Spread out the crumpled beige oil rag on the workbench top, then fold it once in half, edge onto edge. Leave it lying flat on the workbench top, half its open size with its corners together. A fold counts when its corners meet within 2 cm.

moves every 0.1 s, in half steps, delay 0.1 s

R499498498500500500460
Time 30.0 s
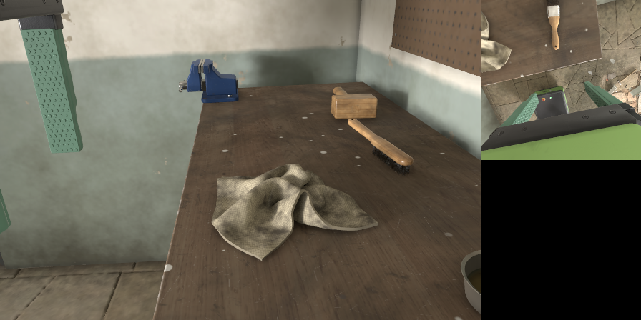C523 R461527313500600500502500400110e439460324

R510498513500504500460
R527498539500510500460
R549498568500516500460
R570498597500522500466
R581498614500526500500
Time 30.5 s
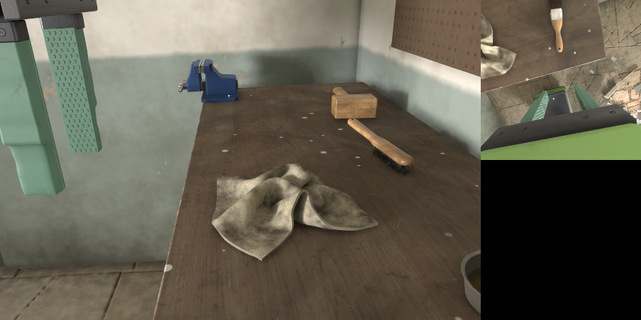C523 R468527322500600499495499400047e445460332

R587498622502530499500
R587498624502530499500
R588498626502530499500
R588498626501530497500
R588498626501530497500
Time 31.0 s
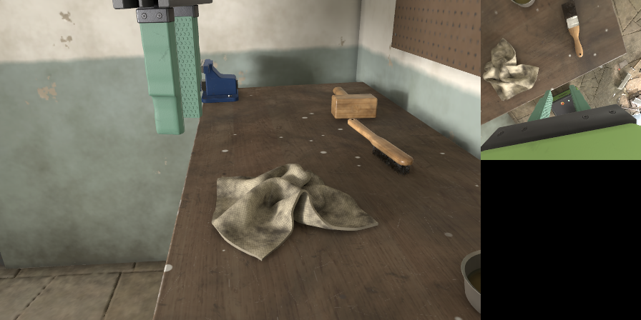C523 R487527348499600499473499404042e463460353

R588498626501530497500
R588498626502530499500
R588498626502530499500
R588498626502530499500
R588498626502530499500
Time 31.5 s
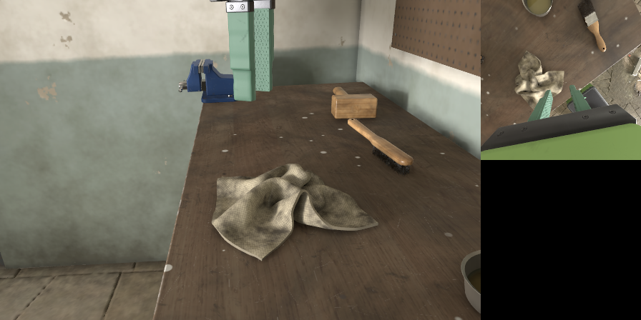C523 R505527374499600499453499412042e481460376

R588498626501530497500
R590498625501530497500
R590498625501530497500
R582498616502528499500
R571498601502524499500
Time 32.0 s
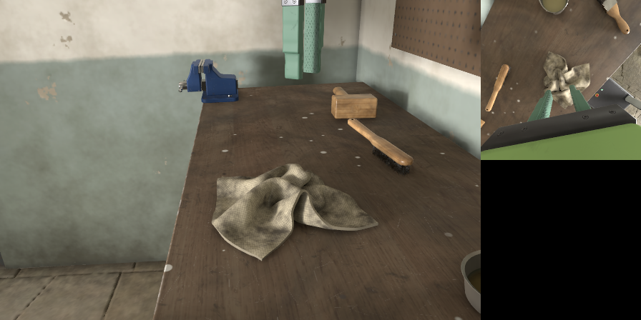C523 R524527401500600499435499424042e499460399

R552498574502518499500
R533498549
R516498524501506497500
hold
hold
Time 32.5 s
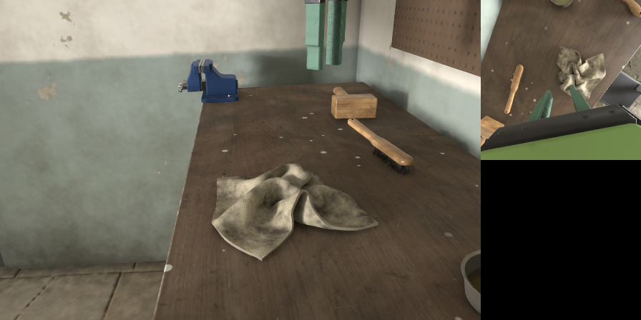C523 R532527411500600500429500430042e507460408

R500498500
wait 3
R499504498e502506499
R499514498e501516497
R499526498e501528497
R499538498e501540497
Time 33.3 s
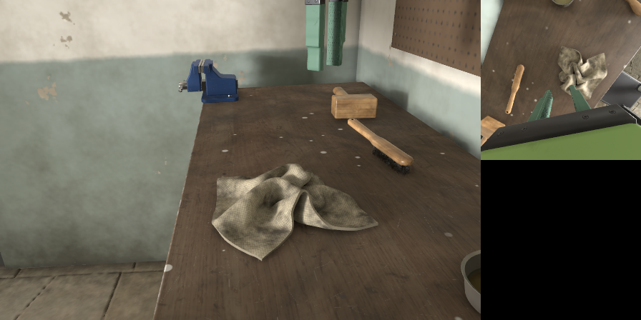C523 R532529411500600500429500430042e507462408

R499552498e502548499
R499562498e502556499
R499568498e502558499
R499568498e502558499
R499570498e502558499
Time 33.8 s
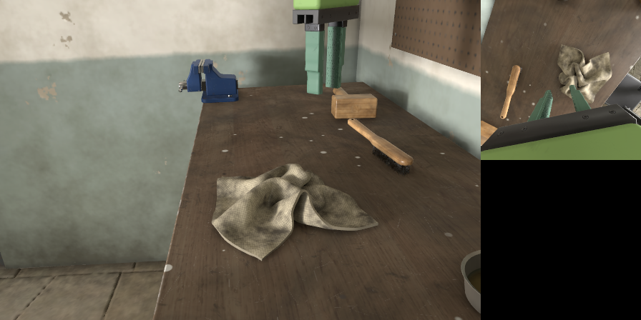C523 R532540411500600500429500430042e507474408

R499568498e502558499
R499568498e502558499
R499570498e501558497
R497570499e499558498
R497570499e499558498
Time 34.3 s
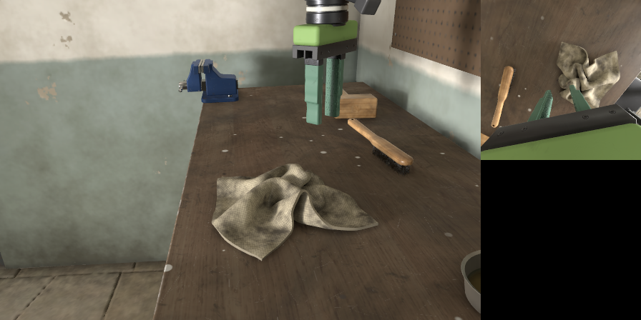C523 R532552411500600500429500430042e507486408

R499568498e502558499
R499570498e502558499
R499570498e502558499
R499570498e502558499
R499568498e502558499
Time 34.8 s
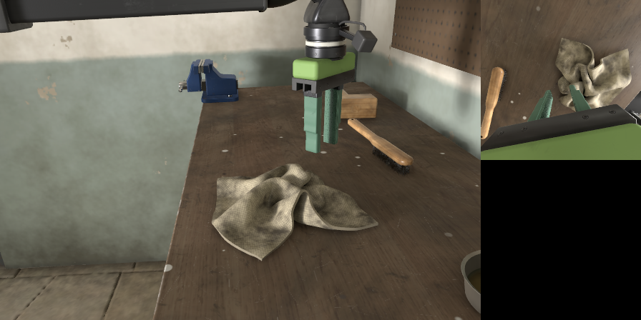C523 R532565411500600500429500430042e507499408

R499570498e502558499
R499570498e502558499
R499566498e502558499
R499558498e502558499
R499546498e502548499
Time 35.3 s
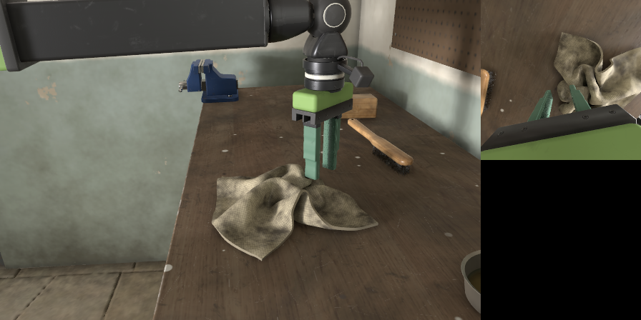C523 R532577411500600500429500430042e507511408

R499528498e502530499
hold
hold
R499500498
hold
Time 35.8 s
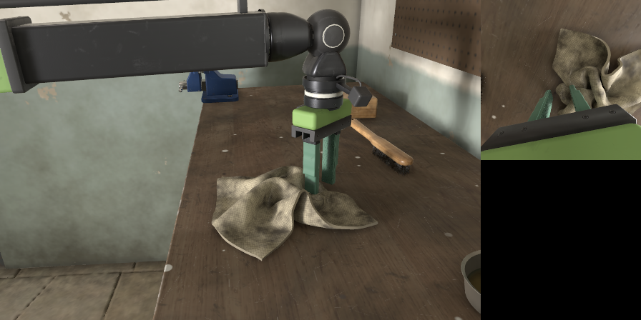C523 R532582411500600500429500430041e507515408

hold
R496500495502500499489
R492500490502500499475
R488500487
R489500489502500499476
R488500487
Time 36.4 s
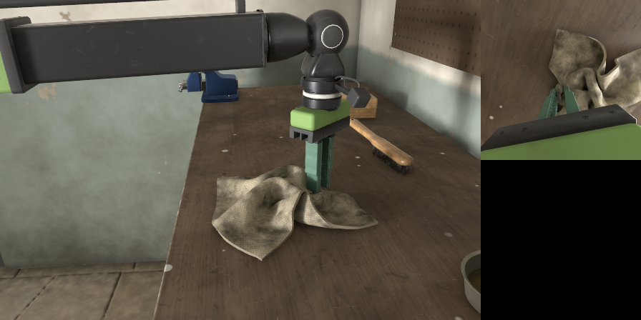C523 R530582410499600500429500430012e506515406

R491500489
R493500488
hold
hold
hold
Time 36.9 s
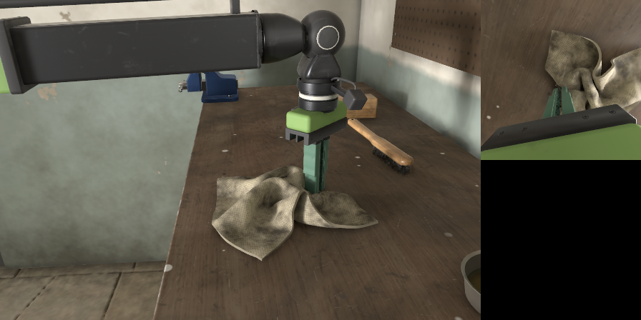C523 R529582409500600501429500430007e504515405

R501498497505500491500
R504496500515500483500
R509490507525500472500
R514482514535500464500
R520470522539500458500
